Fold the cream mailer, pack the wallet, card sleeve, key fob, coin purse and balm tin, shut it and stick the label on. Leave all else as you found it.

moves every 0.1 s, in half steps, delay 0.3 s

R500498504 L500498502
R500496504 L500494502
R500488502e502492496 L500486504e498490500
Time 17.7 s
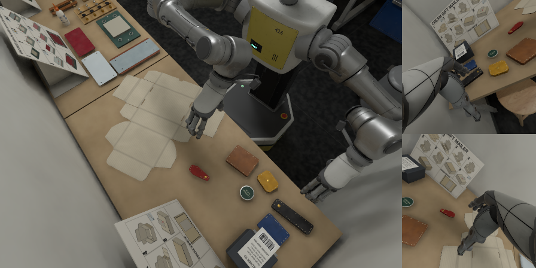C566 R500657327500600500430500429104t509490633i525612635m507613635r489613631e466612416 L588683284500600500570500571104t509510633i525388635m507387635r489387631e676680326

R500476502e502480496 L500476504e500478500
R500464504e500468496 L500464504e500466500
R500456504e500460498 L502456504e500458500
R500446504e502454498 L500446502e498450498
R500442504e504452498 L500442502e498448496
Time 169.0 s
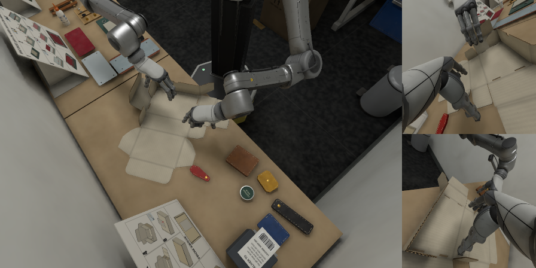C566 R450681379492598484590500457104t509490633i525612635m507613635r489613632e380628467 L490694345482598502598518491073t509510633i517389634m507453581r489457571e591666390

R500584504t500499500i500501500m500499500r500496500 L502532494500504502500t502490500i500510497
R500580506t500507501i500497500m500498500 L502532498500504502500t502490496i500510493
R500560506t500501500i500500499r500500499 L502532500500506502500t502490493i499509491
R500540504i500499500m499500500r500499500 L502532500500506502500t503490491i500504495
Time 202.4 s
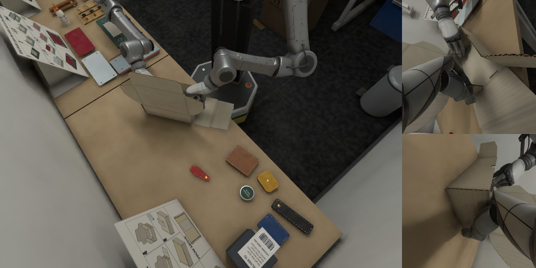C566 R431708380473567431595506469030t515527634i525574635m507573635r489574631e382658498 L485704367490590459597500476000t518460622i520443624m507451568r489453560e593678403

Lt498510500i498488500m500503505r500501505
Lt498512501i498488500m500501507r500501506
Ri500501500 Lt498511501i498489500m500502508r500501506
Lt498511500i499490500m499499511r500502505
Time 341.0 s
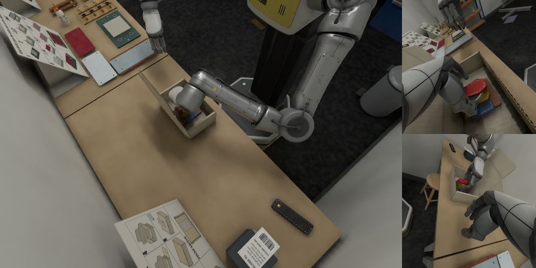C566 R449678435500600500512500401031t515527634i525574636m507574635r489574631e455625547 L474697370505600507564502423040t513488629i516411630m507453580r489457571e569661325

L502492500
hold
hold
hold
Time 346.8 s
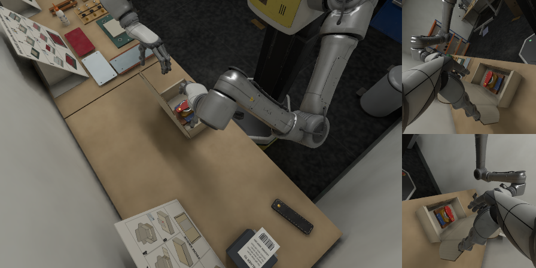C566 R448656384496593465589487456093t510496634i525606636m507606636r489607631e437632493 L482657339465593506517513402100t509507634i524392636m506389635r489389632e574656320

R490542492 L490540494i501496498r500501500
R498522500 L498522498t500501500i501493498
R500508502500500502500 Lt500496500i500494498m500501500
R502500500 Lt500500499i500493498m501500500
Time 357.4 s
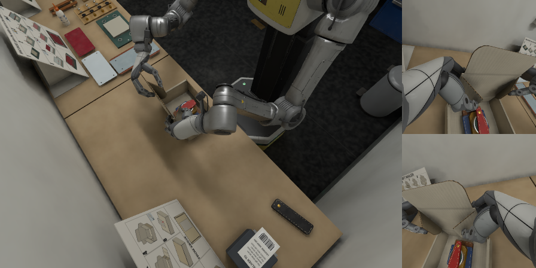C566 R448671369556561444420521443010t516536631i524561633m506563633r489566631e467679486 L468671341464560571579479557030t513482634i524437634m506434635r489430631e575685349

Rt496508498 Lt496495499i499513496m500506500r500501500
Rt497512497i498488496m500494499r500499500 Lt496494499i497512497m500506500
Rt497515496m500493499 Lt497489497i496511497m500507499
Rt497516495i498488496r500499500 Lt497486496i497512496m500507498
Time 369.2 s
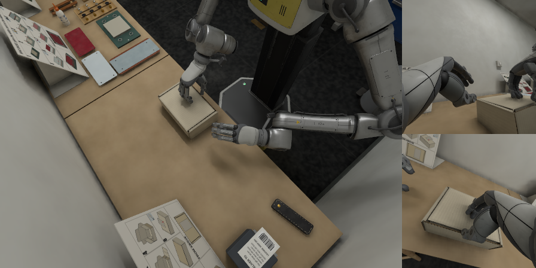C566 R487690375517598486414507450040t514524633i525583636m506578634r489583631e486689467 L510681333414537536549579537027t515471634i525429636m507428635r489428631e647655325

L523484489
Rt500499500m500502501 L508492498
hold
Rm501502501
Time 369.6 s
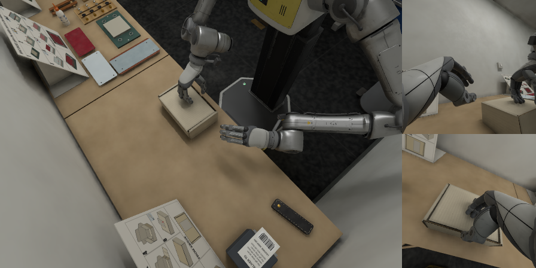C566 R487690375522597489414514450047t513519634i525583636m506582635r489584631e483687466 L517676329414537536549579536026t515470634i525429636m507428635r489428631e652647323

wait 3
L498498502
hold
Rm500503501
hold
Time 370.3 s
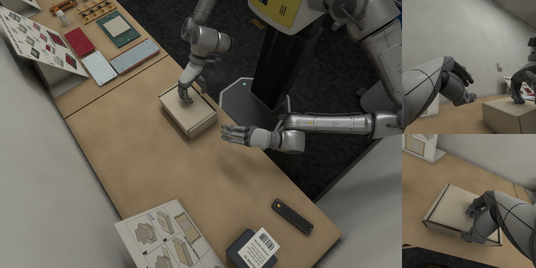C566 R487690375522597489414514450047t513519634i525583636m507582635r489584631e483687466 L517676329414537536549579536026t515470634i525429636m507428635r489428631e652647323

hold
R500486502498486502500t501504500i500496500m500498500r500497500 L518496467494490492500t499503500i500496500m500497500r500496500e518476499
R498470502498472504500t500506500i500497500m500499500r500496500 L535494432491480484500t499504500i500495500m500496500r500495500
R490460505498464506500t501513498i500493499m500495499 L544494414487476479500
R484462509498464506500t501518496i499490498m500493499e453472516 L544494412487476479500r500499500
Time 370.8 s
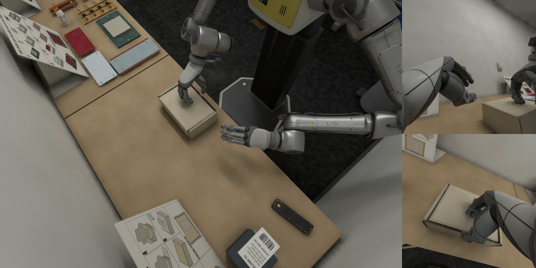C566 R487689375522597489416513448046t513519634i525582636m507583636r489583631e482687466 L517676326414539533549579537027t515471634i525428636m507427635r489427631e653646323

R475466511496464506500t499497500i500501500m500499500 L542494412487476479500e530452502
R469474514496464504500 L543496410487476479500e524442495
R463482516496464504500 L543498410487476479500e511428485
R461488516496464504500 L543498408487476477500e501416478
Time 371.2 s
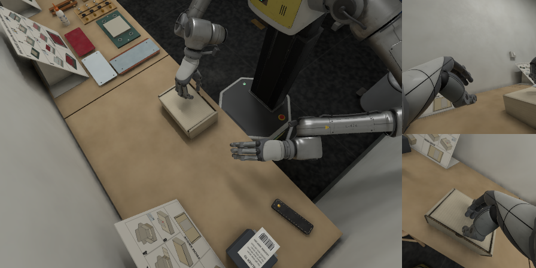C566 R484683376520598493429509430024t516534632i524573634m507576635r489580631e476683468 L526676310416551518554575539034t514474634i525424636m507424635r489423631e660639324

R461492516496464506500 L543496410487476477500
R463494516498464506500 L545494410487476477500
R461494518496464506500 L545496410487476479500
R461494518496464504500 L543494410487476479500
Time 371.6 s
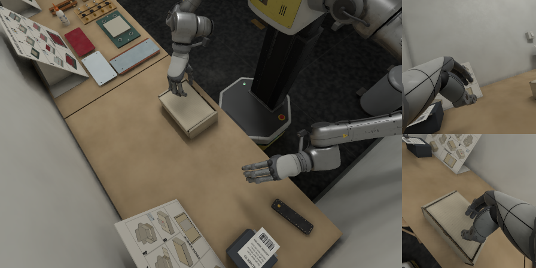C566 R476680379518598496452505412040t514523634i525579635m507579635r489580631e465676477 L535676288424565498558569543034t514474634i525424636m507424635r489424631e662621321

R459496518498464504500 L543496410487476477500
R459496516498464506500 L543494410487476477500
R459496516496464506500 L543496410487476477500
R461494518496464506500 L540498416487476479500
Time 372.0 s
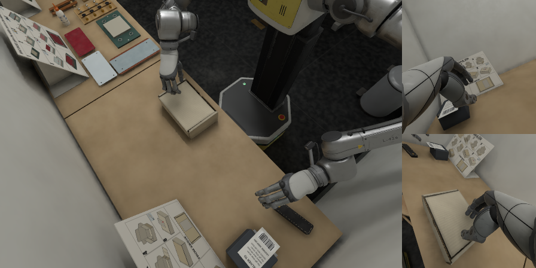C566 R468679382514599499476502403040t514523634i525579635m507579635r489580631e458670485 L545676269436574480560565547034t514474634i525424636m507424635r489424631e659606318

R461494520498464504500 L533496432489480483500
R463494520498464504500 L526496451493486488500
R461494518496464506500 L515496475496492492500
R461496518496464506500
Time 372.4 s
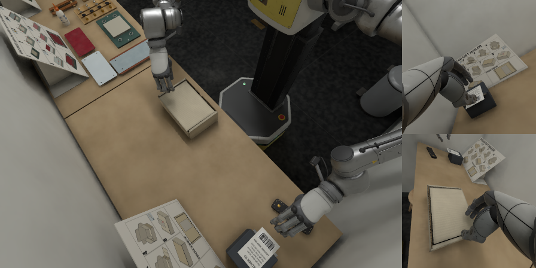C566 R460678385510599500503500400040t514523634i525579635m507579635r489580631e452663491 L553676251451580465561560552034t514474634i525424636m507424635r489424631e655600315

R461496518498464506500 L502498502
R463494516498466504500
R469494512498472504500
R479496511498480502500
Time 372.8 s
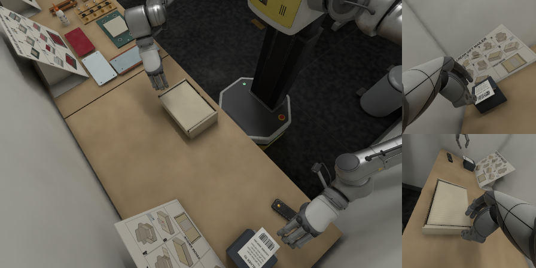C566 R452678388506600500528498404040t514523634i525579635m507579635r489580631e448656494 L555676247455581462561559553034t514474634i525424636m507424635r489424631e654599315

R490496507498488502500
hold
hold
hold
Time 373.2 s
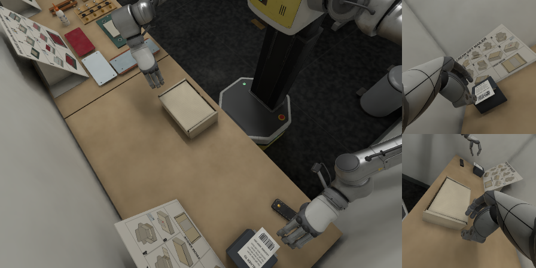C566 R447677390504600499543498410040t514523634i525579635m507579635r489580631e446653494 L555676247455581462561559553034t514474634i525424636m507424635r489424631e654599315

hold
hold
R498500504
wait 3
L498520502492500510500
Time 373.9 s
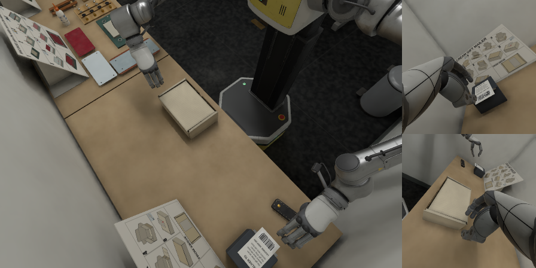C566 R446677390504600499543498410040t514523634i525579635m507579635r489580631e446653494 L555676247455581462561559553034t514474634i525424636m507424635r489424631e654599315

L498542502483500519500
L498556504479498525500
L498552502477498527500
L494554502477498527500
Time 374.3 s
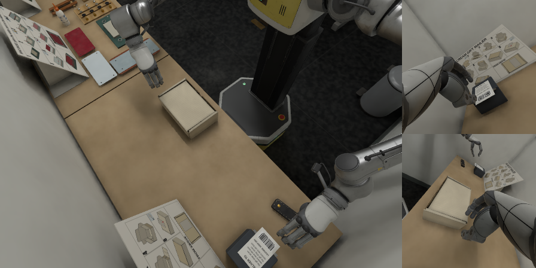C566 R446677390504600499543498410040t514523634i525579635m507579635r489580631e446653494 L555679247452578460559563551034t514474634i525424636m507424635r489424631e655606315

R500500504 L490552499479500525500
L480542491483500519500
L471532483489500513500
L467518478494498508500
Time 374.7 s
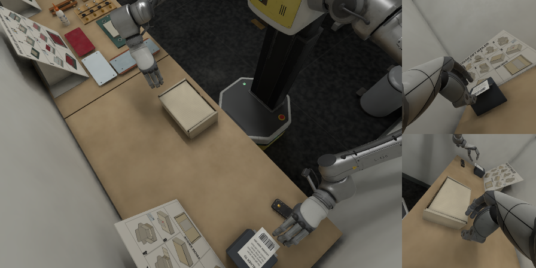C566 R446677390504600499543498410040t514523634i525579635m507579635r489580631e446653494 L553689246440562449547579540034t514474634i525424636m507424635r489424631e656630319

L473506481
L487498489
L496498500500500500500
hold
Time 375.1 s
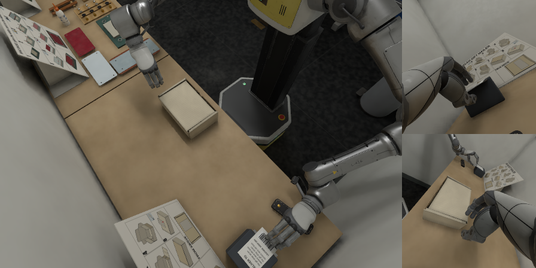C566 R446677390504600499543498410040t514523634i525579635m507579635r489580631e446653494 L547695241435553445540585535034t514474634i525424636m507424635r489424631e650643320

hold
Lt500498500i500503500m500501500r500502500
Lt501494500i500506500m500505500r500505500
Li500506500
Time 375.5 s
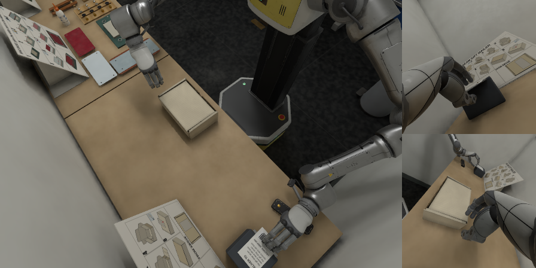C566 R446677390504600499543498410040t514523634i525579635m507579635r489580631e446653494 L546695240435553445540585535034t514474634i525424636m507424635r489424631e649643320

Lt501495500i500506500m500505500r500505500
Lt501496500i500506500m500505500r500505500
Lt501496500i500506500m500505500r500505500
Lt501496500i500506500m500505500r500505500
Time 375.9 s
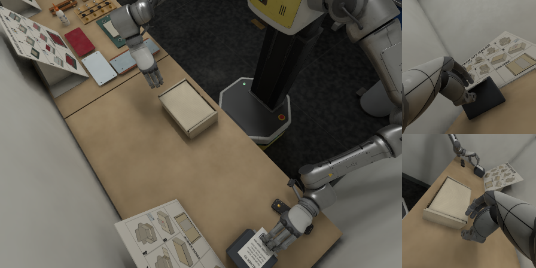C566 R446677390504600499543498410040t514523634i525579635m507579635r489580631e446653494 L546695240436553445540585535022t515468634i525431636m507429635r489429631e649643320

Lt501496500i500506500m500505500r500505500
Lt501496500i500506499m500505500r500505500
Lt501496500i500502499m500505500r500505500
Lt501496500m500505500r500505500
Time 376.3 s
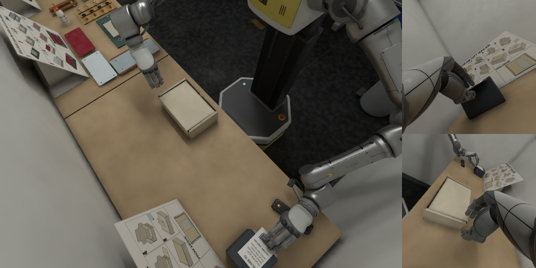C566 R446677390504600499543498410040t514523634i525579635m507579635r489580631e446653494 L546695240436553445540585535010t516463634i525438636m507436635r489436631e649643320

Lt501496500m500501500r500505500
Lt501495500r500504500
Lt500498500m499502499r500503500
Lt501488496i499507498m499506498r500503499
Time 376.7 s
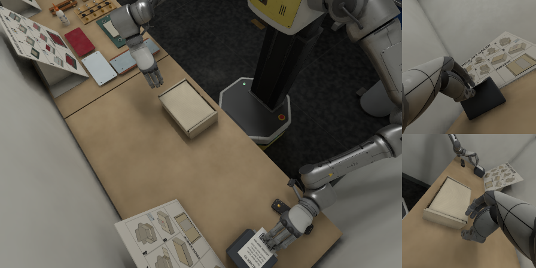C566 R446677390504600499543498410040t514523634i525579635m507579635r489580631e446653494 L546695240436553445540585535004t517460635i525439635m507439636r489442632e649643320

Lt503476490i497513495m499509496r500505498
Lt504468484i497517492m500512494r500507497
Lt503472486
R500498502502500500500 L500502502t502473487i497516493
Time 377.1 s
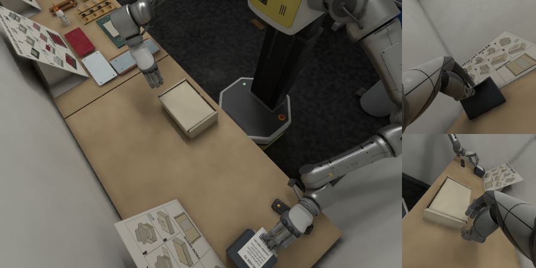C566 R446677390504600499543498410040t514523634i525579635m507579635r489580631e446653494 L546694240435552444540585534000t517456634i525441635m506440636r489443632e649643320

L502492504t502474487m498512495r500507497
L504480506t502474488
R502500502 L509462510t502474487r501507497
L515444515t502473487i498515493m500509495
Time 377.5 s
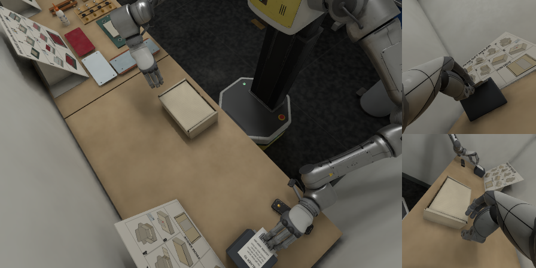C566 R446677390504600500543498410040t514523634i525579635m507579635r489580631e446653494 L546694240435552444540585534000t518454633i525442635m507441635r488443632e649643320

L515426517t502474487i498516493r500503499
L509422514t501475488
L505446510t501475488
Lt501475488
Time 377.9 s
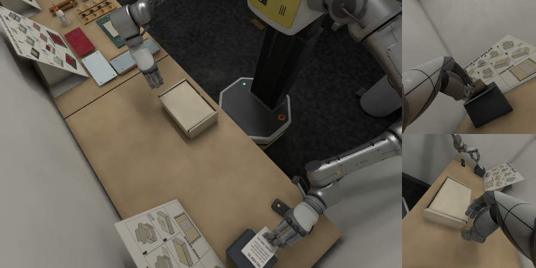C566 R447677390504600500543498410040t514523634i525579635m507579635r489580631e446652494 L549684242436553444540585535000t518453633i525442635m506443635r489450629e655633319

R500498502 L500496502t501475488
Lt500475488
Lt500475488
Lt500475488
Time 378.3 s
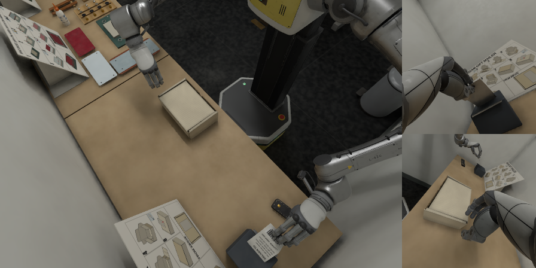C566 R446677390504600500543498410040t514523634i525579635m507579635r489580631e446652493 L549677243436553445540585535000t518453633i525443635m506443635r489449629e657627318

Lt500475488
L502494502t500475488
Lt500475488
Lt500476488
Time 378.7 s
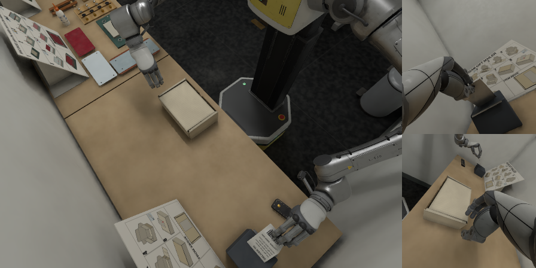C566 R446677390504600500543498410040t514523634i525579635m507579635r489580631e446652493 L549677243436553445540585535000t518453633i525443635m506443635r489449629e656627318

Lt499476488
Lt499476488
R511498489 L495482516t499476488
R530498463 L488452537t499476488
R540498452 L477442561t499476488
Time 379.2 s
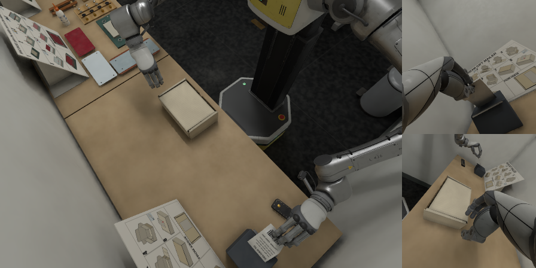C566 R446677390504600500543498410040t514523634i525579635m507579635r489580631e446652493 L549677243436553445540585535000t518453633i525443635m506443635r489449629e657627318

R536498458 L464456578t499476488
R523500473 L455476590t498476488
L449488594t498476488
L449492594t498476488
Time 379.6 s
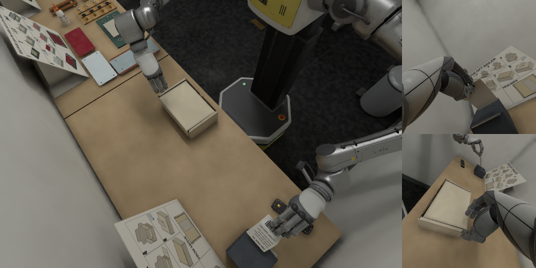C566 R453677382504600501543499410040t514523634i525579635m507579635r489580631e446654486 L545669254436553444540585535000t518453633i525443635m506443635r489449629e658619318

L447494595500502502500t498476488
L447494595498504502500t498476489
L449494594t498476489
R502498502 L449492592t497476489i496516492
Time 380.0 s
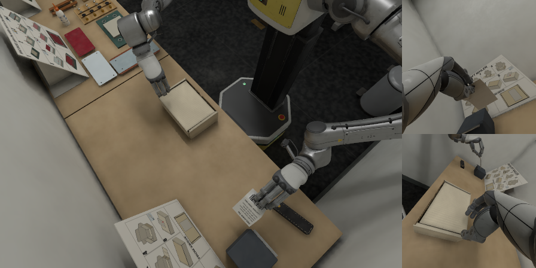C566 R454677380504600501543499410040t514523634i525579635m507579635r489580631e447654484 L536667270436553444540585535000t518453633i525443635m506443635r489449629e656620317

L447492593500502502500t497476488
L447492593t497476489i498517492
L449494594500504502500t497477489i501518491
L449494594498504502500t496477489m500507496
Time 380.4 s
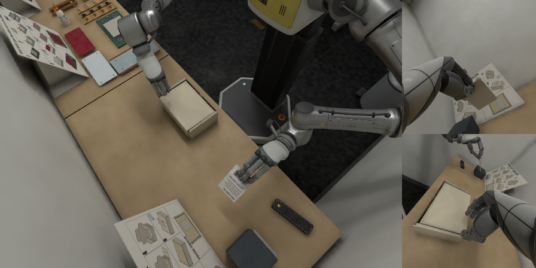C566 R454677380504600500543499410040t514523634i525579635m507579635r489580631e447654484 L523666291435552444539586533000t518453633i520442634m506443635r489449629e649631315

L449494594t496477489i499517492m500508496
L449494594t496476488i496514493
L449498594500502502500t496476489i494512495m499511495
L447500595t496476488
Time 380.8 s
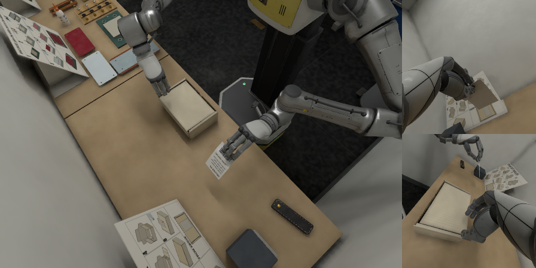C566 R454677380504600500543499410040t514523634i525579635m507579635r489580631e447654484 L512665309433550445539586532000t518454633i528445634m507441635r489449629e639645315

L447502593498502502500t496476489i496514493
L447504593t496476489i497517492
L449504594t496476489
L451504594500502502500t496476489i496516493
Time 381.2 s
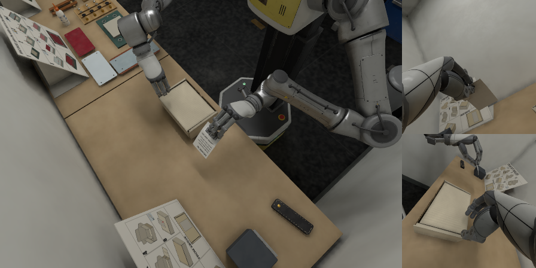C566 R454677380504600500543499410040t514523634i525579635m507579635r489580631e447654484 L503665326433550445538587532000t518454633i524443635m507443635r489449629e628657318

L451506594500504502500t496475488i493511494
L451506594t496475488i494512494
L451508594498502502500t496475488i496515492
L449506594t496475488
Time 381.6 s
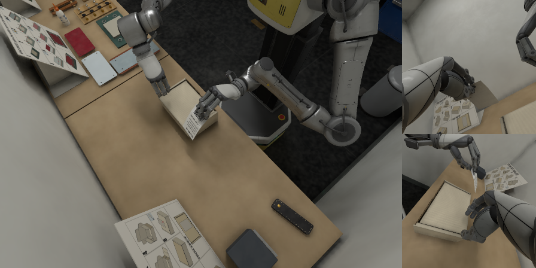C566 R454677380504600500543498410040t514523634i525579635m507579635r489580631e447654484 L490666347431548446538587531000t518454633i525444635m507442636r489449629e607675329

L449506594t496476489i498517492
L454504582500502502500t495476489i501518492
L467506564t495476489i501519491
L480504539t495475488m499507496
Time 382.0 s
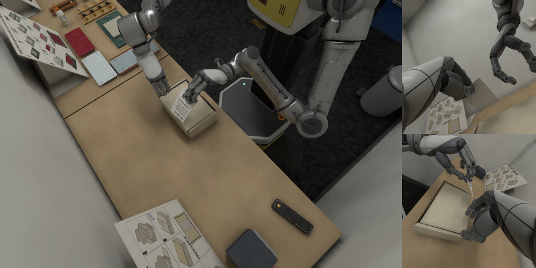C566 R454677380504600500543498410040t514523634i525579635m507579635r489580631e447654484 L479668365431547445537588529000t518454633i519443634m507444635r489449629e591685343

L493500518500502500500t494475488i500518491
Lt494475488i496513493m499510495
Lt494475488
Lt494475488i497515493
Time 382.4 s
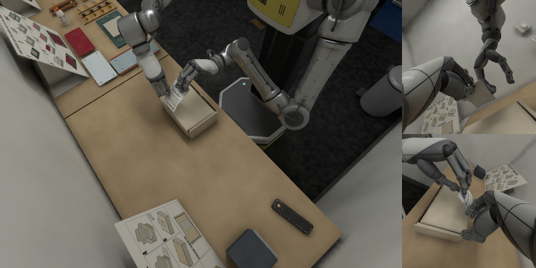C566 R454677380504600500543498410040t514523634i525579635m507579635r489580631e447654484 L474669375430547446537588529000t518454633i526445634m506443635r489449629e584688350

Lt494476488
Lt493476488
R504496498 L502500498t493476489
Lt493476489
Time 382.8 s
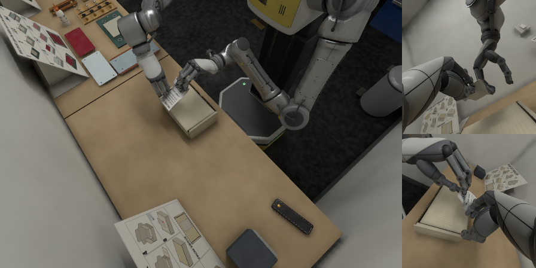C566 R454677380504600500543498410040t514523634i525579635m507579635r489580631e447654484 L474669375430547446537588529000t518454633i525443634m506443635r489449629e584688350

L504500498t493476489
Lt493476489
Lt493475489
L502502500t493476489
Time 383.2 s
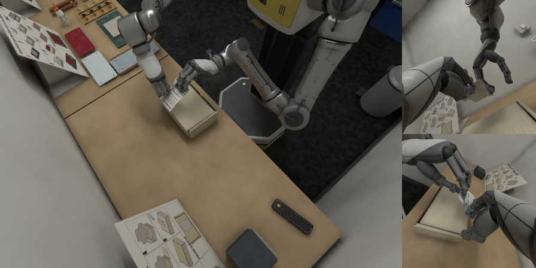C566 R454677380504600500543498410040t514523634i525579635m507579635r489580631e447654484 L474669374430547446537588529000t518454633i525444634m506443635r489449629e584688349

L498520498t492476489
R506500496 L496538496t492476489
R523510475 L508544504t492476489
R544520452 L521542513500502500500t492476489
